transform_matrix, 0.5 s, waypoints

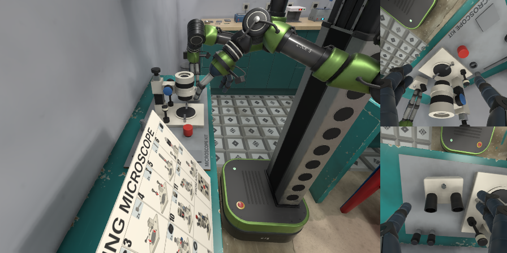R 441 -183 901, 2 3 -100, -22 98 2, 117, tips 0 -68 145, 12 66 146, -12 66 147. L 361 109 978, 27 -26 -93, 76 64 4, 110, tips 0 64 145, 12 -63 147, -12 -63 147. Base. Camera 394 696 1279, 6 -78 -62, -100 -6 -2
right matrix: -0.976 -0.218 0.017 0.441 -0.218 0.976 0.026 -0.183 -0.023 0.022 -1.000 0.901; gripper: 0.117; thumb: 0.000 -0.068 0.145; index: 0.012 0.066 0.146; middle: -0.012 0.066 0.147
left matrix: -0.587 0.764 0.269 0.361 0.719 0.644 -0.260 0.109 -0.372 0.040 -0.927 0.978; gripper: 0.110; thumb: 0.000 0.064 0.145; index: 0.012 -0.063 0.147; middle: -0.012 -0.063 0.147
base: 0.000 0.000 0.000

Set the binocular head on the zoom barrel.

right matrix: -0.990 -0.141 0.001 0.444 -0.141 0.990 -0.003 -0.180 0.000 -0.003 -1.000 0.885; gripper: 0.116; thumb: 0.000 -0.068 0.146
left matrix: -0.669 0.637 0.383 0.296 0.554 0.771 -0.314 0.167 -0.495 0.002 -0.869 0.960; thumb: 0.000 0.065 0.145
